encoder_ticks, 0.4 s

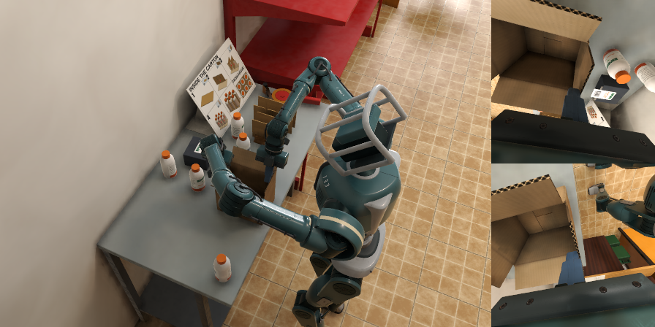R joints 111 36 -106 124 105 -56 173, 348 -26 1096, 0 38 -93, -100 0 0, 0. L joints 111 10 -120 71 -45 58 135, 536 -29 1096, 0 -38 -93, 100 1 0, 0. Torso joints 482. Base. Camera 15 924 2432, 26 -57 -78, -92 -39 -1
3314,2457,841,3453,3246,1412,4013,0,3314,2165,688,2860,1537,2706,3587,0,482,0,0,2048

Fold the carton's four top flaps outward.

3436,2421,715,3492,3304,1524,4011,0,3291,2147,694,2795,1542,2730,3554,0,480,0,0,2048
